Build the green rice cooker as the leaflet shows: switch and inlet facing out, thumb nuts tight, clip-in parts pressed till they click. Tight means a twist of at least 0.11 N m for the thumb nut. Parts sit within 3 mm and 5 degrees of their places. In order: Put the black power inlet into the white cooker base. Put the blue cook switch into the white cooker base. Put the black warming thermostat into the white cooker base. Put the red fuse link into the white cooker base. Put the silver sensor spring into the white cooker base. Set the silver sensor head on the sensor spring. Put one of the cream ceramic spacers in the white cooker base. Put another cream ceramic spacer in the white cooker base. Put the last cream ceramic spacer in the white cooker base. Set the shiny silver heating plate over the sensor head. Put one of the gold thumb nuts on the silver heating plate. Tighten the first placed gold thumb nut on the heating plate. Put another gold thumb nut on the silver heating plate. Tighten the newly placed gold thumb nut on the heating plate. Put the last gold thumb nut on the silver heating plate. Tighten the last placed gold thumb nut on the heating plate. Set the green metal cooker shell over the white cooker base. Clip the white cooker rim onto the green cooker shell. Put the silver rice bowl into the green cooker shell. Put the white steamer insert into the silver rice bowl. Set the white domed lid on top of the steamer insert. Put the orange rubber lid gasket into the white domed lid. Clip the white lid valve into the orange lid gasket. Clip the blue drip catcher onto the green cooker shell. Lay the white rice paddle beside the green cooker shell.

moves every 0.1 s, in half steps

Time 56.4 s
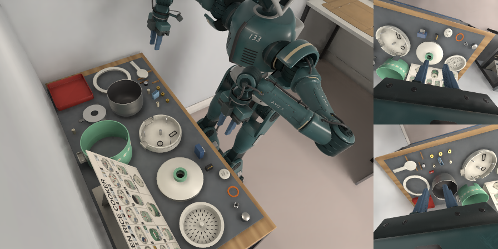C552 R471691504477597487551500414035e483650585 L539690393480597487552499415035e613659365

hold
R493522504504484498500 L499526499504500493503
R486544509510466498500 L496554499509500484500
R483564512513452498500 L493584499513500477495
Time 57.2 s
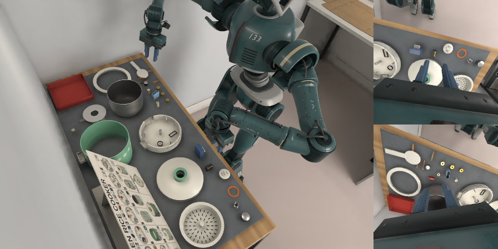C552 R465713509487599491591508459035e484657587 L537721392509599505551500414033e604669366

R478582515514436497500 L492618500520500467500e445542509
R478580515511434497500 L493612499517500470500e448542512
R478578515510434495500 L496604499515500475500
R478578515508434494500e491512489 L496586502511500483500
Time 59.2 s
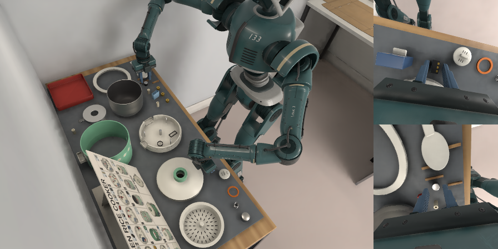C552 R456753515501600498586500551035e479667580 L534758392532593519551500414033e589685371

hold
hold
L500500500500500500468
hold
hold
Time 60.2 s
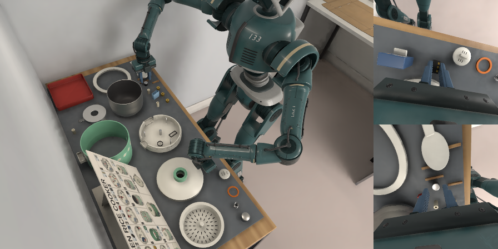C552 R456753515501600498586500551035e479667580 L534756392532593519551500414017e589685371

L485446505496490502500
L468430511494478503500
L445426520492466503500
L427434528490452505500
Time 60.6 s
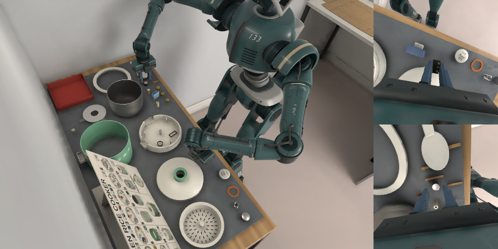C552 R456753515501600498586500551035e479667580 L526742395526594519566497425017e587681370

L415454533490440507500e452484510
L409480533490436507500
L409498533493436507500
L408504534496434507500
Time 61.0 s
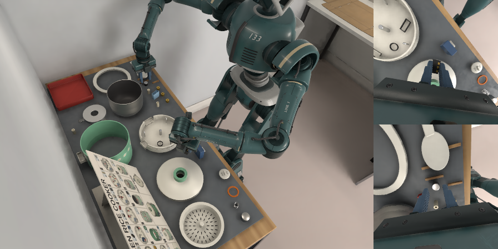C552 R456753515501600498586500551035e479667580 L508738402512597523592497462017e576680373

L406504533497434509500
L408504534499434507500
L408504534502434507500
L408504534504434507500
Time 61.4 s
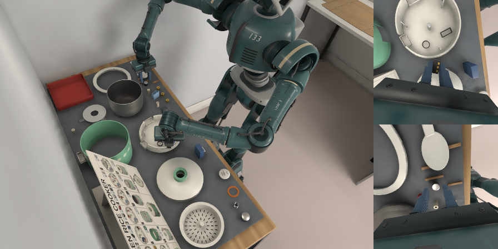C552 R456753515501600498586500551035e479667580 L489739409497597525600501509017e566682380

L408504534507434507500e452506534
L409504533510434507500e453504536
L413508531511438505500
L422514528513446504500
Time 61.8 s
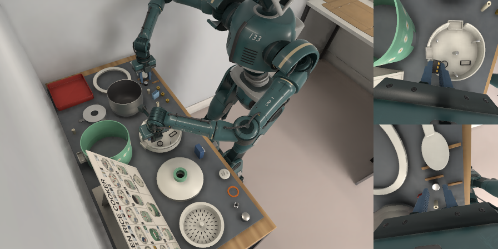C552 R456753515501600498586500551035e479667580 L471740417482594528586501552017e556684388

L440524520510458504500
L462532511507472504500
L482530505503486503500
L493516502
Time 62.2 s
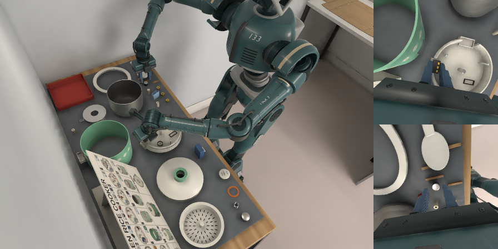C552 R456753515501600498586500551035e479667580 L464745420475593528575500566017e551687394

L500506500
hold
hold
L501508499499500507500
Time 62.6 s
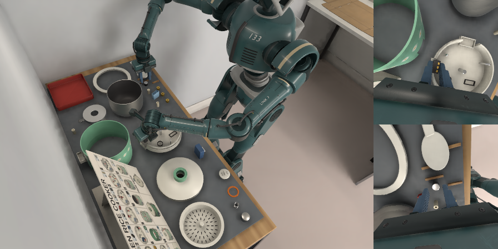C552 R456753515501600498586500551035e479667580 L464746420475593528575501566017e551688394

L503514497499500513500
L504522498499500518500
L501524501499500518500
L500522503498500517500
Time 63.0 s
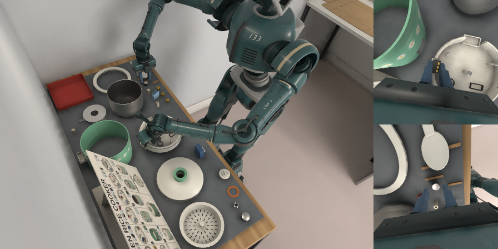C552 R456753515501600498586500551035e479667580 L465751420464589527575510566017e557692391

L497514500498500514500
L497510500499500510500
L500510500
L503506500499500499500
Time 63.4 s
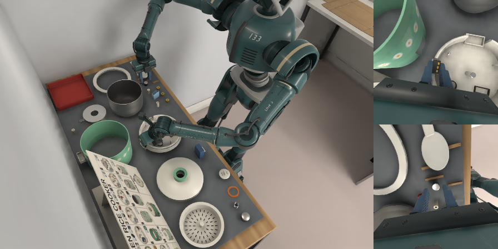C552 R456753515501600498586500551035e479667580 L465753420459587526574515566017e559694390

L506502500500500494500
L506502500501500487500
L503504500505500480500
L501506501505500477500
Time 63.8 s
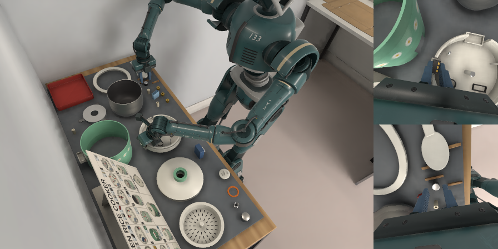C552 R456753515501600498586500551035e479667580 L465753419468591528575507566017e557693392

L501506501504502479500
L501510501501502484500
L501512501
L501512501
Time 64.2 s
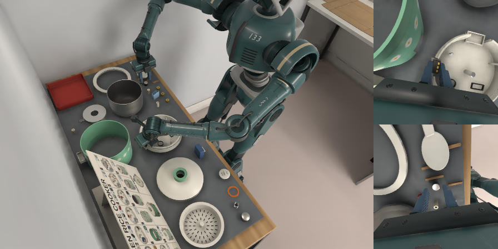C552 R456753515501600498586500551035e479667580 L465755419475593528575500566017e552692396

L501512501
hold
hold
L501502501e501494496
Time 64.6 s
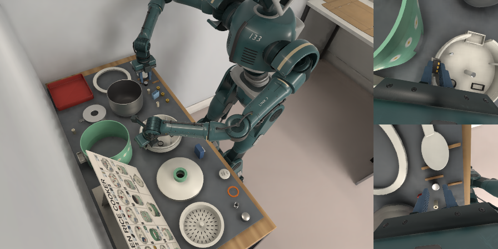C552 R456753515501600498586500551035e479667580 L465755419475593529575500566017e552692396

L501496501
hold
L501496501
hold
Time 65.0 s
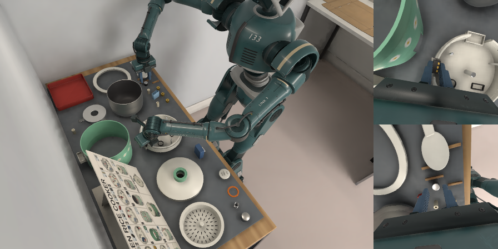C552 R456753515501600498586500551035e479667580 L465755419476593528575500566017e552691396

hold
L500496500500500500514
L500496500500500500510
hold
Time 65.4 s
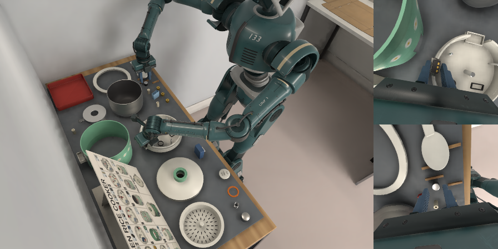C552 R456753515501600498586500551035e479667580 L465754420475593528575500566026e552691395

L500502500501500499500
L500498500
L503478500500502500500
L504456498499506501500
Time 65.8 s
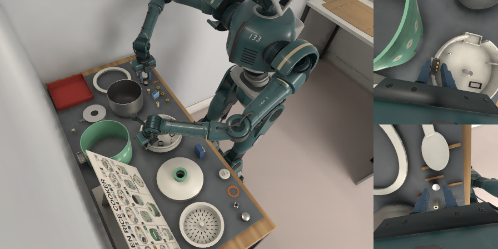C552 R456753515501600498586500551035e479667580 L465751419476593528576500565027e552690395

L513456498493518504500
L524468498488534507500
L535480495482552511500
L542490493479560511500
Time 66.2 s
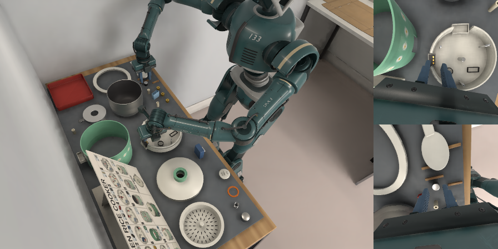C552 R456753515501600498586500551035e479667580 L471745418477594526591511541027e555687390

L545494493479564511500e525486471
L544494494479566511500e523482472
L542492493480568509500
L544494494482568508500
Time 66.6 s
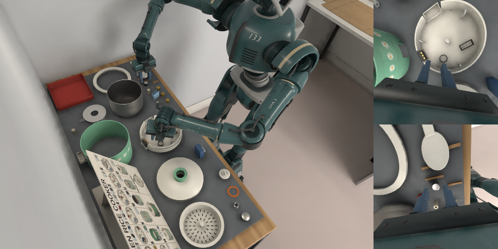C552 R456753515501600498586500551035e479667580 L479743416481596521598521492027e560684384

L545494493482568508500
L545492493482566508500
L544492494482566508500
L544494494483568506500
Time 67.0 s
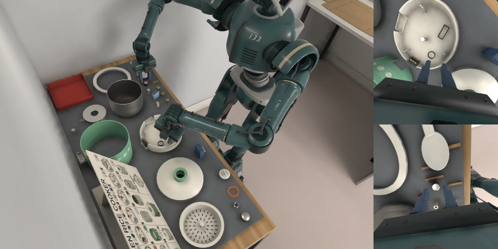C552 R456753515501600498586500551035e479667580 L488742415485597517581522445027e566683379

L545496493485570505500e523482481
L544496491485568505500
L542496493486568503500
L542494493486568503500
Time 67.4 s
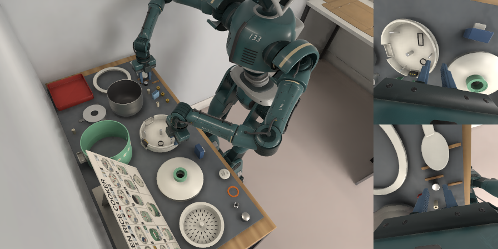C552 R456753515501600498586500551035e479667580 L497741413489599513544516411027e571680376

L544494494487570502500
L545496493487570502500
L545496493489570500500
L545496493489568500500e519480488
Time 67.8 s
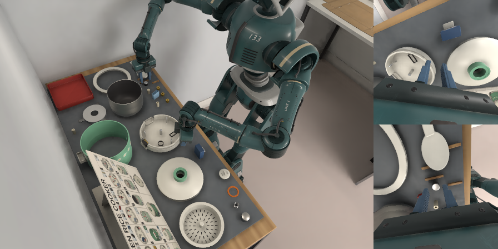C552 R456753515501600498586500551035e479667580 L506740412492599509495508400027e576677373

L544496494487568499500
L544494494490570499500
L545494493491570497500
L544496491491570497500
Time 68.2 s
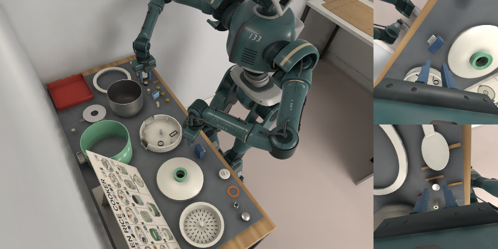C552 R456753515501600498586500551035e479667580 L515738411496600504447501415027e581674370

L542500493493566496500
L538506494493562496500
L531520493494550497500
L523530496497536497500
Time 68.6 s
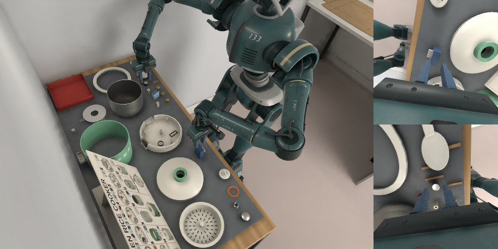C552 R456753515501600498586500551035e479667580 L522741410499600500418499443027e585673369

L513524498499520499500
hold
hold
hold
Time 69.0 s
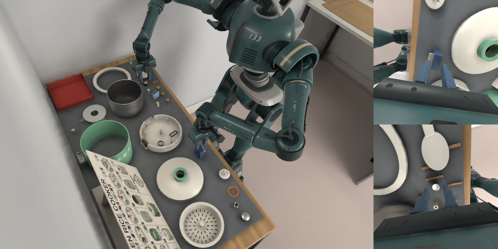C552 R456753515501600498586500551035e479667580 L523743410499600500415499448027e586674369

L500510500500500497509
L500522500e492504503
L500534500e494508503
L499538499e497512503
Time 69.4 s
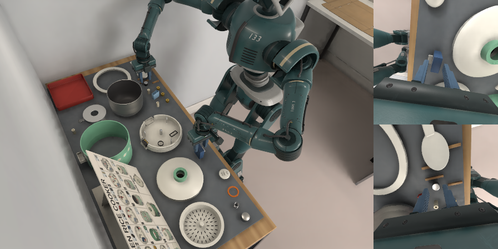C552 R456753515501600498586500551035e479667580 L523748410500600500415500448036e585675369

L500534500500502500500
L500524500
L500512500
hold
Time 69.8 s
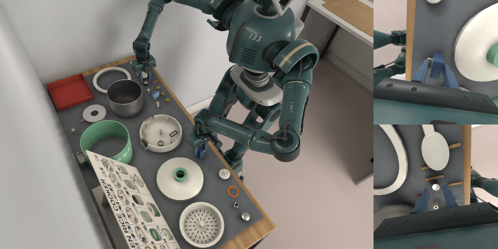C552 R456753515501600498586500551035e479667580 L523752410500600500414500449036e584677370

hold
hold
L500500500500500500464
hold
hold
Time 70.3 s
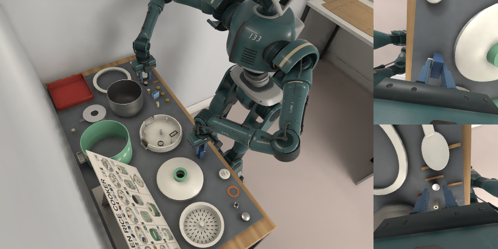C552 R456753515501600498586500551035e479667580 L523752410500600500414500449022e584678370

hold
hold
hold
L497488500500498500500
L494468503500494500500
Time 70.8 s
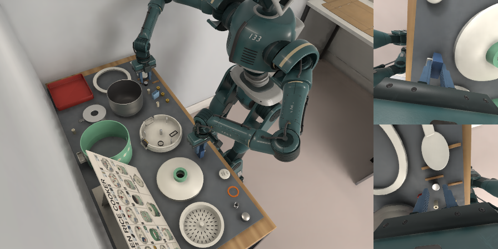C552 R456753515501600498586500551035e479667580 L523751410500600500415500448021e584677370

L481448512500484500500
L461440527500468500500
R500500500 L440442540500450500500
L425450551500438500500
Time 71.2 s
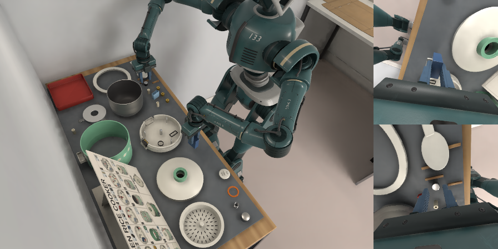C552 R456753515501600498586500551035e479667580 L514739416500600500432500427021e577674372

L418460555500432500500e414492540
L417472557499428501500e415496547
L418484558499428501500e417498554
L418494558499428501500
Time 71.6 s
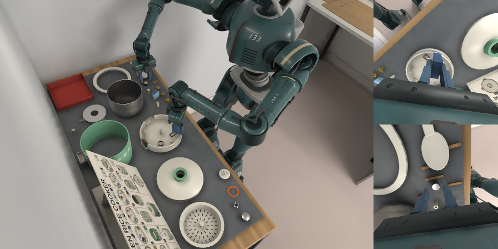C552 R456753515501600498586500551035e479667580 L497734428501600499477499403021e559674382

L417500557499428501500
L417500557501428501500
L418502558501428501500
L417502557500428503500
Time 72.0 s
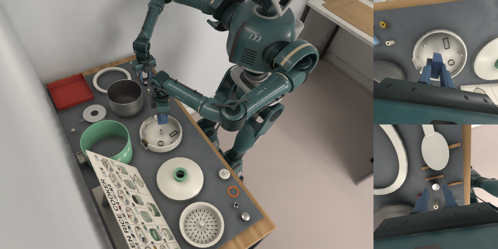C552 R456753515501600498586500551035e479667580 L480734440501600500528500404021e544675397

L421506555499432501500
L427510549499438501500
L443520537500452503500
L464532521500470503500
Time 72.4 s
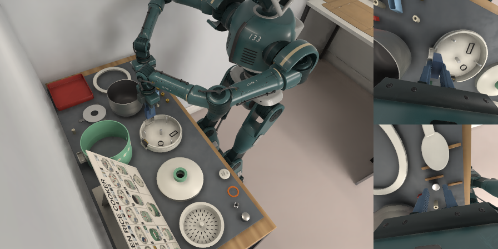C552 R456753515501600498586500551035e479667580 L468736448501600500561499421021e535677415

L482532508500484503500
L493518502
hold
hold
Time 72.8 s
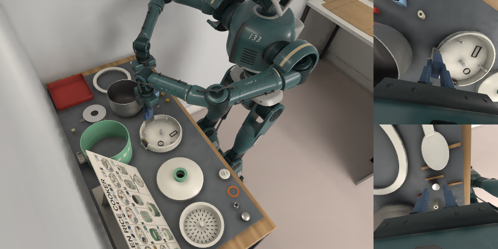C552 R456753515501600498586500551035e479667580 L466740449500600500567500426021e534679418

R501510499 L501508499504500501500e503498491
R503522497 L503516500511502502500
R501530499 L503522497516502504500
R501530499 L504524496516500504500
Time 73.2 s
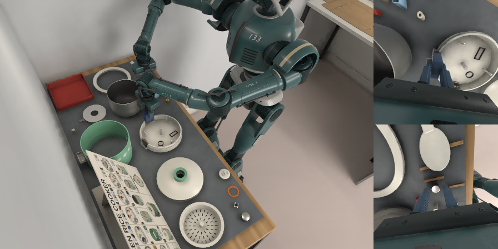C552 R456757515501600498586500551035e479668579 L466744449498600508566507425021e535680416

R501520499 L503520500516500504500
L500514503513500504500
L500510503
R499500501 L500508500
